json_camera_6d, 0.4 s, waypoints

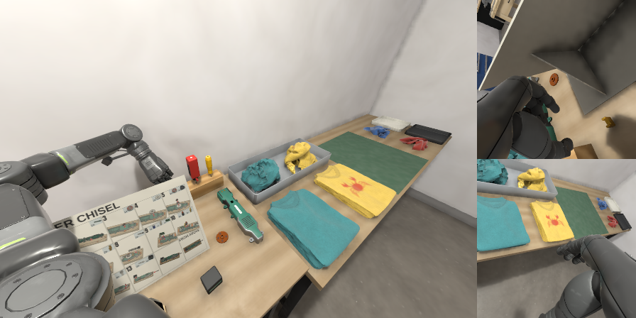R 457 132 157, 0 81 58, 23 -56 79, 96, tips 15 -12 123, 21 106 124, 4 106 125, -13 107 122, -28 104 102. L -296 105 654, 20 62 75, -63 -51 59, 25, tips 15 -19 125, 15 -75 126, 6 -43 74, -10 -40 66, -21 -39 60. Base. Head 29 35. Camera 640, 0 -81 -58
{"right": {"position": [0.457, 0.132, 0.157], "rotation": [-0.972, -0.139, 0.187, 0.233, -0.564, 0.792], "gripper": 0.096, "thumb": [0.015, -0.012, 0.123], "index": [0.021, 0.106, 0.124], "middle": [0.004, 0.106, 0.125], "ring": [-0.013, 0.107, 0.122], "little": [-0.028, 0.104, 0.102]}, "left": {"position": [-0.296, 0.105, 0.654], "rotation": [-0.753, 0.591, -0.289, -0.627, -0.510, 0.589], "gripper": 0.025, "thumb": [0.015, -0.019, 0.125], "index": [0.015, -0.075, 0.126], "middle": [0.006, -0.043, 0.074], "ring": [-0.010, -0.040, 0.066], "little": [-0.021, -0.039, 0.060]}, "base": [0.000, 0.000, 0.000], "head": [0.498, 0.619]}

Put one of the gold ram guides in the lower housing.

{"right": {"position": [0.457, 0.132, 0.158], "rotation": [-0.972, -0.141, 0.187, 0.233, -0.564, 0.792], "gripper": 0.096, "thumb": [0.015, -0.012, 0.123], "index": [0.021, 0.106, 0.124], "middle": [0.004, 0.106, 0.125], "ring": [-0.013, 0.107, 0.122], "little": [-0.028, 0.104, 0.102]}, "left": {"position": [-0.294, 0.125, 0.671], "rotation": [-0.761, 0.588, -0.273, -0.613, -0.515, 0.598], "gripper": 0.019, "thumb": [0.015, -0.021, 0.125], "index": [0.015, -0.073, 0.126], "middle": [0.006, -0.044, 0.074], "ring": [-0.011, -0.040, 0.066], "little": [-0.022, -0.039, 0.060]}, "base": [0.000, 0.000, 0.000], "head": [0.498, 0.619]}
